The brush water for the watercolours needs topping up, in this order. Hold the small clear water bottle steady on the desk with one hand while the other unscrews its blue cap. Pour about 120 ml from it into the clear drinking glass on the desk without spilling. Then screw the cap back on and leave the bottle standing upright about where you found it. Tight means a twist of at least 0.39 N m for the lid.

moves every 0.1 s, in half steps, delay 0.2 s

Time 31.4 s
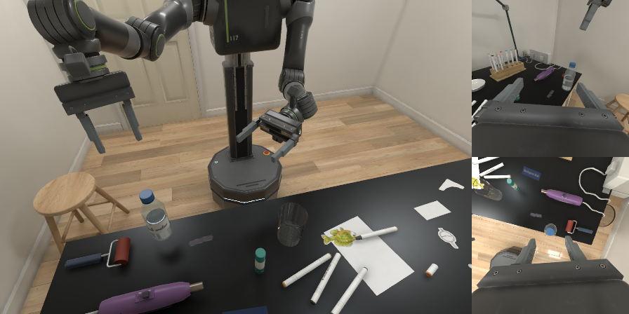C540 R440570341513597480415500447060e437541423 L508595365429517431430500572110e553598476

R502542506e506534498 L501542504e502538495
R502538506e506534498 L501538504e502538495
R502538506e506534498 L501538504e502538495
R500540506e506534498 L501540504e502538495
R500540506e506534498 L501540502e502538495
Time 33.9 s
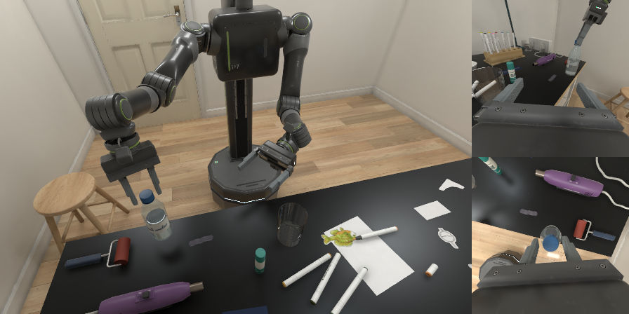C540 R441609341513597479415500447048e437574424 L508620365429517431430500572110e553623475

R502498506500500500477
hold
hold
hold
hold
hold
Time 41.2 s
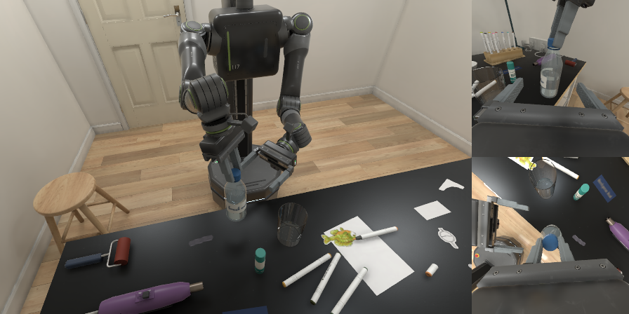C540 R496606353521597488450500413030e464582424 L508620365429517431430500572110e553623475

hold
hold
hold
hold
R499496503
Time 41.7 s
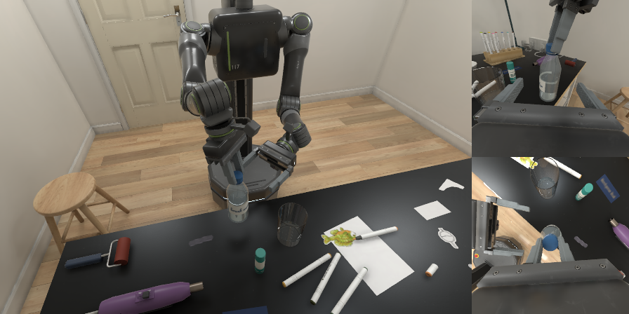C540 R497607353521597488450500413030e465582425 L508620365429517431430500572110e553623475

hold
R501494502
hold
hold
hold
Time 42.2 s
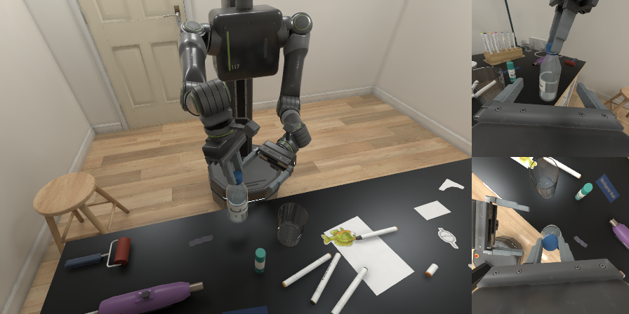C540 R496607353521597488450500413030e465582424 L508620365429517431430500572110e553623475

R499498504
R501502504
R502504506499498498500
R502504506 L501498502500500500470
R501502504 L494500496
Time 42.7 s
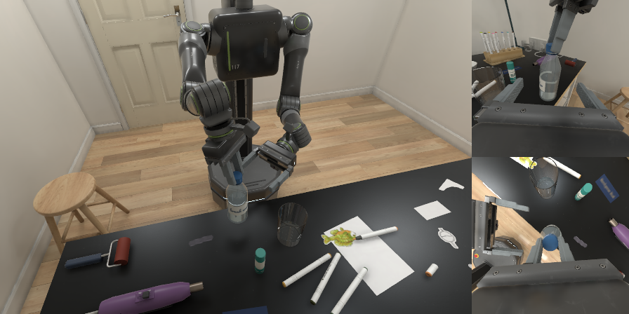C540 R496607353521597488450500413030e464583425 L508620365429517431430500572110e553623475

R501502504500500500514 L485500486
L471504472
R501500504501500502500 L461508461500498500500
R501500504505500509500 L458508458
R501500504510500518500 L461506463
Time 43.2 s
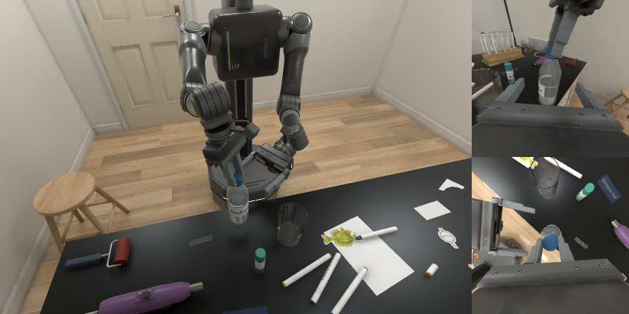C540 R497608353521597488451500413030e464583425 L503621360429517431430500572091e552616469

R501496504512500523500 L470504470
R502496506513500525500 L478504480
R500496506509500520500 L488500489
R499496509505500513480 L493498498500500500472
hold
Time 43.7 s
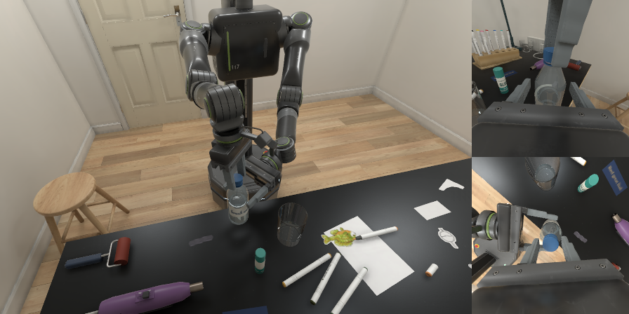C540 R497609353504600498451501413044e474566423 L494624350430517431430500571080e549601459

hold
hold
hold
hold
hold
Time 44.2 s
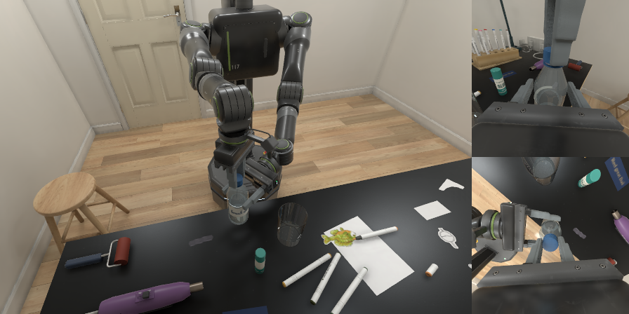C540 R497609353500600500451500413031e475564423 L493624350430517431430500571058e549599458

hold
R499498509500498500500
R499498509500492500500
R499498509500482500500
R500498511500456500500
